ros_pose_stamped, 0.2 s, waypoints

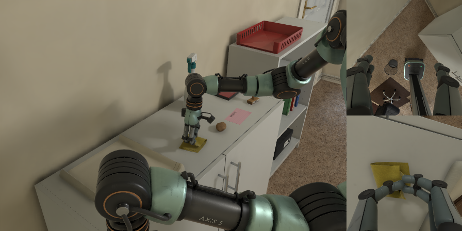R 453 -452 35, 4 7 -100, 51 86 8, 0, tips 0 -8 130, 12 4 132, -12 2 131. L 657 237 246, 0 0 -100, 0 -100 0, 126, tips 0 75 145, 12 -74 147, -12 -74 147. Camera 623 556 778, -8 -85 -52, -99 10 0
right_pose: {position: {x: 0.4529, y: -0.4523, z: 0.0351}, orientation: {x: 0.266, y: 0.963, z: 0.038, w: 0.010}}
right_gripper: {position: 0.0000}
right_thumb: {thumb_x: 0.0000, thumb_y: -0.0080, thumb_z: 0.1303}
right_index: {index_x: 0.0115, index_y: 0.0037, index_z: 0.1320}
right_middle: {middle_x: -0.0115, middle_y: 0.0023, middle_z: 0.1315}
left_pose: {position: {x: 0.6566, y: 0.2372, z: 0.2464}, orientation: {x: -1.000, y: 0.001, z: 0.001, w: 0.001}}
left_gripper: {position: 0.1261}
left_thumb: {thumb_x: 0.0000, thumb_y: 0.0752, thumb_z: 0.1454}
left_index: {index_x: 0.0115, index_y: -0.0741, index_z: 0.1465}
left_middle: {middle_x: -0.0115, middle_y: -0.0741, middle_z: 0.1465}

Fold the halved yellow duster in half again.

right_pose: {position: {x: 0.4423, y: -0.4633, z: 0.0458}, orientation: {x: 0.265, y: 0.961, z: 0.070, w: 0.017}}
right_thumb: {thumb_x: 0.0000, thumb_y: -0.0031, thumb_z: 0.1279}
right_index: {index_x: 0.0115, index_y: -0.0010, index_z: 0.1296}
right_middle: {middle_x: -0.0115, middle_y: -0.0018, middle_z: 0.1291}
left_pose: {position: {x: 0.6565, y: 0.2368, z: 0.2467}, orientation: {x: -1.000, y: 0.001, z: 0.001, w: 0.001}}
